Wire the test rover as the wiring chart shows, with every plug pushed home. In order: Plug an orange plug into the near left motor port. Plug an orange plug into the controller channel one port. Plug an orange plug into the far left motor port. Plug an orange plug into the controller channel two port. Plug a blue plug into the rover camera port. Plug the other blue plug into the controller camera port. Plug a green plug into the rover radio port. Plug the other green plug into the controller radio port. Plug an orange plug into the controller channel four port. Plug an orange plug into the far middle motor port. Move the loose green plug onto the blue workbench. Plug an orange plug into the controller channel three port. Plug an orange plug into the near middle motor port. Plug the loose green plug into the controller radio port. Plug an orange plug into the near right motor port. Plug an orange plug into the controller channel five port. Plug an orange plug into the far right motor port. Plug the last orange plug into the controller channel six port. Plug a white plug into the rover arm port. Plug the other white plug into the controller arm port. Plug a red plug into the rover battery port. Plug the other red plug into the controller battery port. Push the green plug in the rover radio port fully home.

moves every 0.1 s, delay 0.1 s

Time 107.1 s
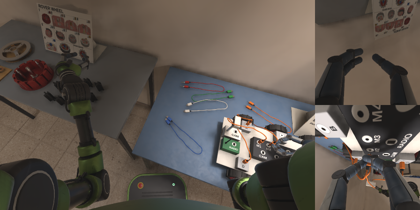C560 R637675297444570544456520412000t500491644i512497643m488514647e576654248 L410624385501527596409460512021t500520645i512482646m488481647e441656254 E499560

hold
hold
R500500499504500503500
R501501498507500505500
R501501498508500506500
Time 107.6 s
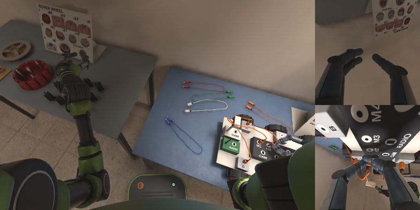C560 R637676297443568545456521413000t500491644i512497643m488514647e576654248 L410624385501527596409460512021t500520645i512482646m488481647e441656254 E499560

R501501498507500505500
R500503498
R500505499
R499506499
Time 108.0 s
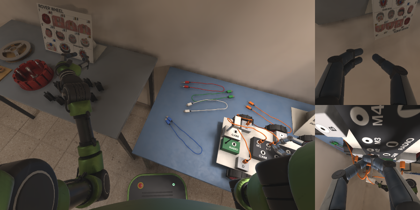C560 R637676297439562550455525414000t500491644i512497643m488514647e577654248 L410624385501527596409460512021t500520645i512482646m488481647e441656254 E499560

R499507499
R498507499t500509496m500488496
R498508499
R498508499t500512495i500496498m500486495
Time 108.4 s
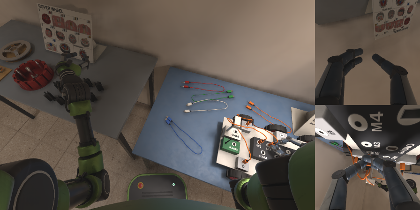C560 R637678297439562550455525414000t500491644i512497643m488514647e577654248 L410624385501527596409460512021t500520645i512482646m488481647e441656254 E499560

R499508500t500514493i500494496m500484493
R499506500t500516491i500492495m500482492
Rt500518490i500490494m500480491
Rt500520489i500489494m500478490
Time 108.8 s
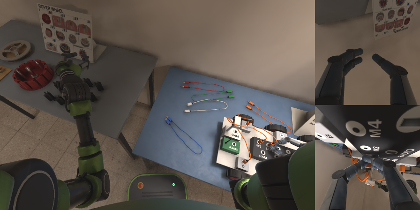C560 R638680297439561550455525414000t500492643i512496643m488514647e578654248 L410624385501527596409460512021t500520645i512482646m488481647e441656254 E499560

Rt500520488i500488493m500476489
hold
Rt500520489
hold
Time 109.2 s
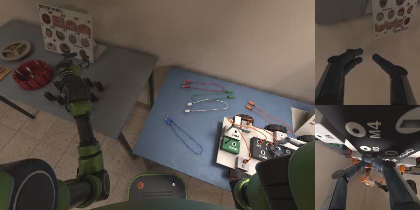C560 R638680297439561550455525414000t500493642i512496642m488514647e578654248 L410624385501527596409460512021t500520645i512482646m488481647e441656255 E499560

R500503499
R500505499
R500508499
R500509500
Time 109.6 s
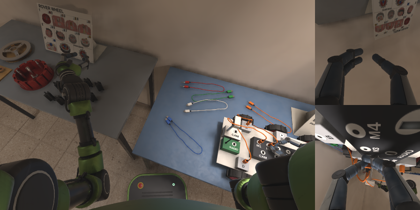C560 R638680297439561550455525414000t500493642i512496642m488514647e578654248 L410624385501527596409460512021t500520645i512482646m488481647e442656255 E499560

hold
hold
hold
hold
R499501500
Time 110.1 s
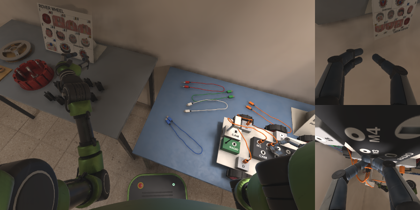C560 R638681297439561550455525415000t500493642i512495642m488514647e579654248 L410624385501527596409460512021t500520645i512482646m488481647e442656255 E499560

R500497499t500515492i500492495m500481492
R500496499t500505498i500497499m500493498
Rt500499500i500501500m500501500
Rt500498500i500502500m500502500
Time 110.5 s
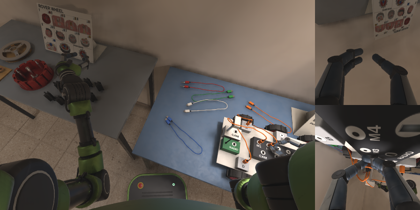C560 R638680297439562550455525414000t500491643i512496643m488515648e577654248 L410624385501527596409460512021t500520645i512482646m488481647e441656254 E499560

R499498499t500497500i500503500m500503500
Rt500496500i500504500m500503499
Rt500493501i500517502m500504499
Rt500494502i500518503m500501499
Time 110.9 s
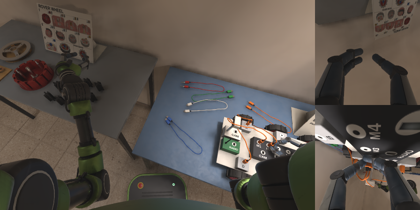C560 R638680297439562550455525414004t500488643i512499643m488518647e577654248 L410624385501527596409460512021t500520645i512482646m488481647e441656254 E499560

Rt500495502i500516503
Rt500496502i500511503
R500500498i500511504
R501497497i500512504
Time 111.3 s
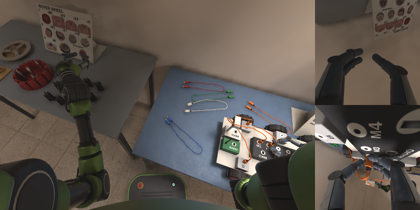C560 R638680297439562550455525414017t500481645i512511644m488519647e578654248 L410624385501527596409460512021t500520645i512482646m488481647e441656254 E499560

R503492495i500513504
R507483493i500514504
R511473490i500511503
R514460490500500496500i500500499
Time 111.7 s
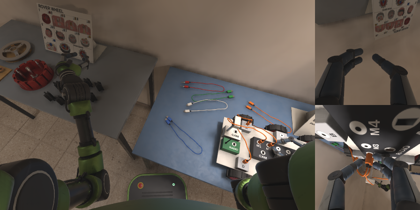C560 R639677295439562550454525414024t500481645i512523648m488519647e578654248 L410624385501527596409460512021t500520645i512482646m488481647e441656254 E499560

R512451492500498490500i500495499
R503452501500491482500i500493498
R492460512499484476500
R482471521498477472500
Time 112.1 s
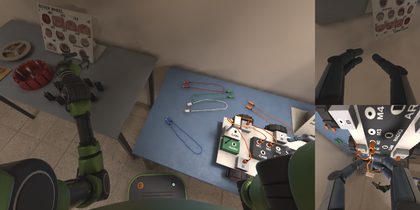C560 R642661295447571546465531411022t500481645i512519647m488519647e583652248 L410624385501527596409460512021t500520645i512482646m488481647e441656255 E499560

R476478526498474471500
R472482528500473470500
R469484530502474469500t500495500i500504500m500504500
R466486532505475469500t500487500i500512500m500512500
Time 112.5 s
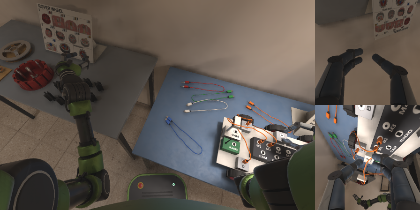C560 R636656302460586532498534406021t500481645i512519646m488519647e582652251 L410624385501527596409460512021t500520645i512482646m488481647e441656254 E499560

R464487533507475469500t500486500i500514500m500514500
R462489535508475470500
R461491536509474471500
R459494538510472472500
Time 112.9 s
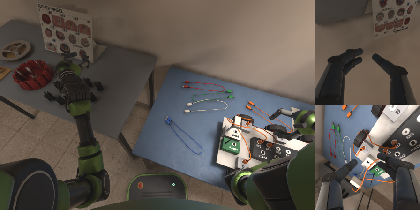C560 R624652315486594530541534415049t500467646i512532647m488533647e573654255 L410624385500527596409460512021t500520645i512482646m488481647e441656254 E499560

R458496538510471474500
R456497539510470475500
R455499539510469476500
R454501539511468477500
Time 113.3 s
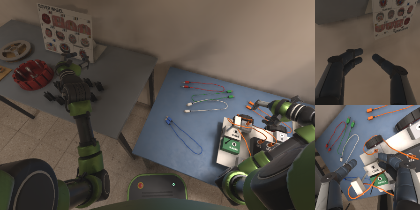C560 R612651326501593537571526434050t500466646i512533647m488533647e568655255 L410624385500527596409460512021t500520645i512482646m488481647e441656254 E499560

R454503538512468478500
R453505537512467479500
R452507536512467480500
R450509536512466482500
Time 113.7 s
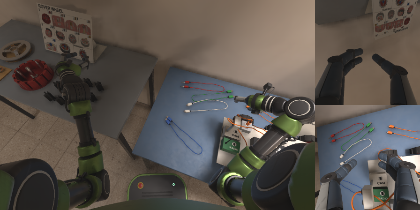C560 R596652341508585552595508471050t500466646i512533647m488533647e561656254 L410624385501527596409460512021t500520645i512482646m488481647e441656254 E499560

R449512535512466483500
R445515535512466484500
R441519534513467486500
R436524533514470489500
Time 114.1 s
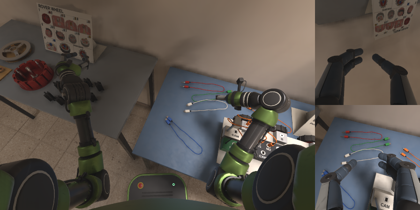C560 R578657353502577564599491508050t500466646i512533647m488533647e558656254 L410624385501527596409460512021t500520645i512482646m488481647e441656254 E499560

R434528531515474491500
R432532529515477494500
R432535526513479495500
R432537523510480496500
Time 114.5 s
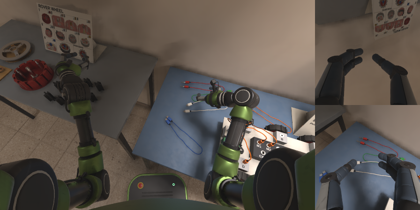C560 R556667364489566574592478533050t500466646i512533647m488533647e556657251 L410624385501527596409460512021t500520645i512482646m488481647e442656254 E499560

R433539521508480496500
R433540519505481497500
R432541518503482497500
R434542516501483498500
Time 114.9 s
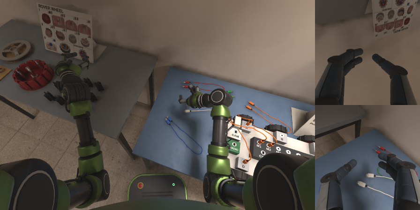C560 R534679371476562575582472550050t500466646i512533647m488533647e555657253 L410624385501527596409460512021t500520645i512482646m488481647e442656254 E499560

R437542513499484498500
R445537511498486499500
R456530508497489499500
R472519504
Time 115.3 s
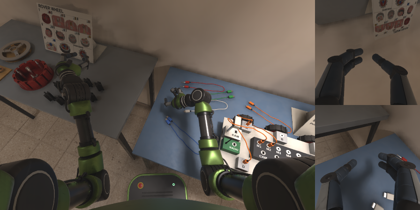C560 R515692375465563569572471563050t500466646i512533647m488533647e553656261 L410624385501527596409460512021t500520645i512482646m488481647e442656254 E499560

R486509502498497500500
hold
hold
hold
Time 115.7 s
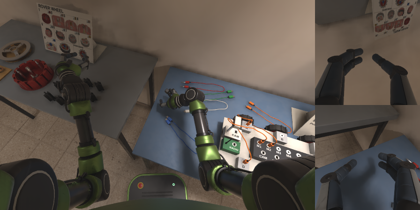C560 R511695375464564567570472565050t500466646i512533647m488533647e553655263 L410624385501527596409460512021t500520645i512482646m488481647e442656254 E499560

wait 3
R501500499
hold
hold
B496499500
B485498500
B469497499
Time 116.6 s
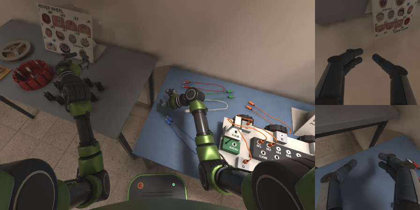C560 R512695375464565567570472565050t500466646i512533647m488533647e553655261 L410625384501527596409460512021t500520645i512482646m488481647e442656252 E499560

B454496499
B444495499
B441494499
R501499499 B444495499
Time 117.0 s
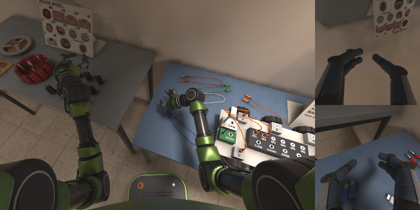C560 R512694374464565567570472565050t500466646i512533647m488533647e553655259 L410624383501527596409460512021t500520645i512482646m488481647e442656250 E499560

B453496499
B467497500
B484498500
hold
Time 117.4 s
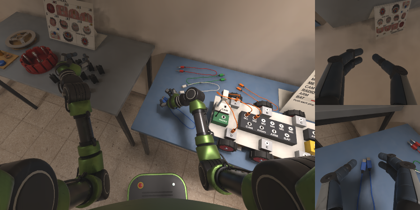C560 R512694377463564567570471565050t500466646i512533647m488533647e552655265 L410624386501526596409460512021t500520645i512482646m488481647e441656256 E499560

hold
hold
hold
hold
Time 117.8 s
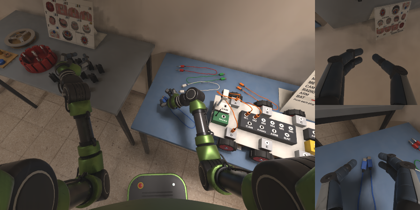C560 R512695375464565567570472565050t500466646i512533647m488533647e553655262 L410625385501527596409460512021t500520645i512482646m488481647e442656253 E499560

hold
hold
hold
hold
